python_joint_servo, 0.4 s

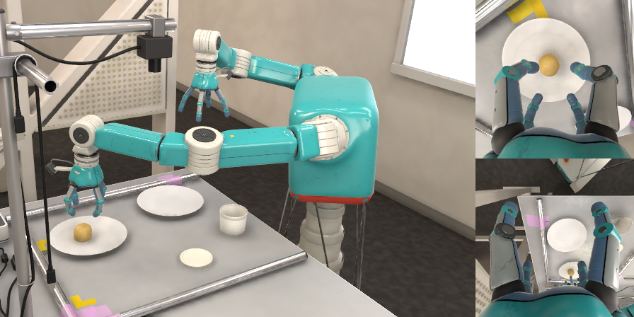R joints 106 13 -50 74 92 -113 -5, 415 59 261, 0 0 -100, 0 100 0, 126, tips 0 -73 123, 72 0 123, 0 72 123, -72 0 123. L joints 81 49 -55 37 -102 91 -26, 640 441 90, 6 0 -100, 88 -48 5, 65, tips 0 40 123, 39 0 123, 0 -39 123, -39 0 123. Torso joints 305. Camera 98 1638 792, 12 -91 -39, -99 -16 7
right.servo_j([1.848, 0.225, -0.871, 1.289, 1.612, -1.980, -0.091])
right.gripper.move(0.126)
right.move_thumb(0.000, -0.073, 0.123)
right.move_index(0.072, 0.000, 0.123)
right.move_middle(0.000, 0.072, 0.123)
right.move_ring(-0.072, 0.000, 0.123)
left.servo_j([1.408, 0.863, -0.958, 0.648, -1.785, 1.596, -0.452])
left.gripper.move(0.065)
left.move_thumb(0.000, 0.040, 0.123)
left.move_index(0.039, 0.000, 0.123)
left.move_middle(0.000, -0.039, 0.123)
left.move_ring(-0.039, 0.000, 0.123)
torso.move(0.305)

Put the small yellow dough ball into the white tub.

right.servo_j([1.848, 0.226, -0.870, 1.290, 1.612, -1.980, -0.091])
left.servo_j([1.387, 0.807, -0.970, 0.514, -1.791, 1.525, -0.536])
left.gripper.move(0.066)
left.move_index(0.040, 0.000, 0.123)
left.move_middle(0.000, -0.040, 0.123)
left.move_ring(-0.040, 0.000, 0.123)
